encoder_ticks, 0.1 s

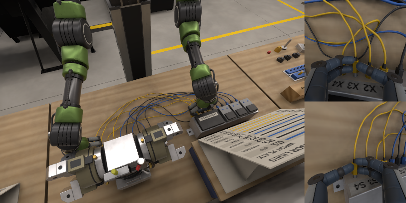R joints 18 34 40 -21 -72 -109, 590 -379 37, -12 35 -93, -7 93 36, 4, tips 0 -11 129, 12 8 131, -12 11 131. L joints -13 27 52 -30 -85 -80, 590 139 35, -6 -15 -99, 10 98 -16, 4, tips 0 10 127, 12 -10 130, -12 -11 131. Torso joints 798. Base. Camera 853 -192 691, -52 18 -84, 34 94 -1
2248,2433,2506,1814,1228,812,4,0,-11,129,12,8,131,-12,11,131,1904,2352,2635,1702,1077,1138,4,0,10,127,12,-10,130,-12,-11,131,798,0,0,2048

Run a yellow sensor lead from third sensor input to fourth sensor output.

2247,2435,2505,1814,1231,813,0,0,3,120,12,-4,123,-12,-6,118,1902,2346,2645,1702,1073,1139,0,0,-3,118,12,3,123,-12,3,123,798,0,0,2048
